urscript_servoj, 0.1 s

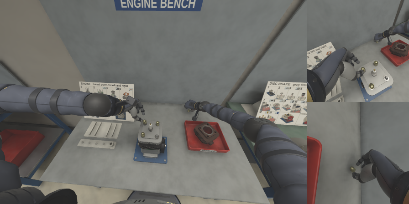R joints 66 28 -102 45 102 -14 -54, 725 -253 33, 39 -27 -88, 57 82 0, 15, tips 15 26 124, 15 68 126, 6 44 74, -10 41 66, -21 39 59. L joints 104 56 -108 140 51 -55 100, 418 86 312, -4 -40 -91, -99 11 0, 13, tips 15 -27 125, 15 -67 126, 7 -43 74, -10 -40 66, -22 -39 60. Torso joints 757. Base. Head 5 46. Camera 131 6 709, 70 6 -72, 8 -100 0
servoj([1.1584, 0.4869, -1.7873, 0.7898, 1.7721, -0.2390, -0.9508]) # right
rq_move(216) # right
set_thumb([0.015, 0.026, 0.124]) # right
set_index([0.015, 0.068, 0.126]) # right
set_middle([0.006, 0.044, 0.074]) # right
set_ring([-0.010, 0.041, 0.066]) # right
set_little([-0.021, 0.039, 0.059]) # right
servoj([1.8123, 0.9855, -1.8881, 2.4442, 0.8986, -0.9522, 1.7415]) # left
rq_move(220) # left
set_thumb([0.015, -0.027, 0.125]) # left
set_index([0.015, -0.067, 0.126]) # left
set_middle([0.007, -0.043, 0.074]) # left
set_ring([-0.010, -0.040, 0.066]) # left
set_little([-0.022, -0.039, 0.060]) # left
set_torso([0.757])
set_base([0.000, 0.000, 0.0000])
set_head([0.0829, 0.7980])

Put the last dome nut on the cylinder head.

servoj([1.1484, 0.4805, -1.7807, 0.7757, 1.7704, -0.2325, -0.9613]) # right
rq_move(209) # right
set_thumb([0.015, 0.025, 0.125]) # right
set_index([0.015, 0.069, 0.126]) # right
set_middle([0.006, 0.043, 0.075]) # right
set_ring([-0.010, 0.041, 0.067]) # right
set_little([-0.021, 0.040, 0.060]) # right
servoj([1.8124, 0.9841, -1.8877, 2.4444, 0.8985, -0.9533, 1.7426]) # left
set_index([0.015, -0.066, 0.126]) # left
set_little([-0.021, -0.039, 0.059]) # left
set_base([0.000, 0.000, -0.0001])
